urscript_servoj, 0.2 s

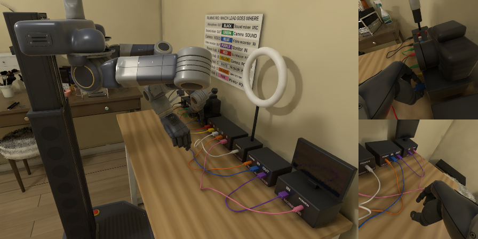R joints 32 94 -123 126 -124 97 -5, 363 -208 112, 19 7 -98, 34 -94 0, 14, tips 15 27 125, 15 67 125, 7 44 74, -10 40 66, -21 39 59. L joints -3 85 -126 57 -104 89 -4, 570 121 50, 37 9 -92, 21 -98 -1, 4, tips 13 -34 124, 16 -61 125, 6 -45 63, -10 -43 56, -22 -42 51. Torso joints 578. Base. Camera 131 -900 567, 27 87 -43, 96 -29 0
servoj([0.5568, 1.6358, -2.1405, 2.2061, -2.1721, 1.6909, -0.0852]) # right
rq_move(218) # right
set_thumb([0.015, 0.027, 0.125]) # right
set_index([0.015, 0.067, 0.125]) # right
set_middle([0.007, 0.044, 0.074]) # right
set_ring([-0.010, 0.040, 0.066]) # right
set_little([-0.021, 0.039, 0.059]) # right
servoj([-0.0566, 1.4788, -2.1989, 0.9888, -1.8071, 1.5565, -0.0785]) # left
rq_move(244) # left
set_thumb([0.013, -0.034, 0.124]) # left
set_index([0.016, -0.061, 0.125]) # left
set_middle([0.006, -0.045, 0.063]) # left
set_ring([-0.010, -0.043, 0.056]) # left
set_little([-0.022, -0.042, 0.051]) # left
set_torso([0.578])
set_base([0.000, 0.000, 0.0000])

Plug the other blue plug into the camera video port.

servoj([0.5565, 1.6359, -2.1399, 2.2035, -2.1710, 1.6899, -0.0877]) # right
rq_move(217) # right
set_index([0.015, 0.067, 0.126]) # right
set_ring([-0.010, 0.040, 0.065]) # right
set_little([-0.021, 0.040, 0.059]) # right
servoj([-0.0674, 1.4696, -2.2019, 0.9505, -1.8113, 1.5541, -0.0896]) # left
rq_move(255) # left
set_thumb([0.023, -0.062, 0.112]) # left
set_index([0.021, -0.030, 0.110]) # left
set_ring([-0.011, -0.042, 0.056]) # left
set_little([-0.021, -0.042, 0.051]) # left
set_base([0.000, 0.000, -0.0001])
